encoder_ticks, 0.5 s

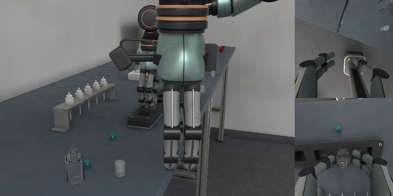R joints 35 4 44 3 -79 -75, 583 -280 901, 0 0 -100, 31 95 0, 42, tips 0 -31 145, 12 28 146, -12 29 147. L joints 24 0 78 0 -102 90, 544 238 991, 0 0 -100, 0 -100 0, 44, tips 0 31 146, 12 -30 147, -12 -30 147. Torso joints 925. Base. Camera 577 606 1164, 2 -96 -28, -100 -2 0
2443,2096,2548,2086,1154,1193,42,0,-31,145,12,28,146,-12,29,147,2316,2048,2937,2048,892,3072,44,0,31,146,12,-30,147,-12,-30,147,925,0,0,2048

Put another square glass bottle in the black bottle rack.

2420,2099,2640,2089,1085,1196,45,0,-32,145,12,30,146,-12,30,147,2315,2048,2938,2048,892,3072,44,0,31,146,12,-30,147,-12,-30,147,925,0,0,2048
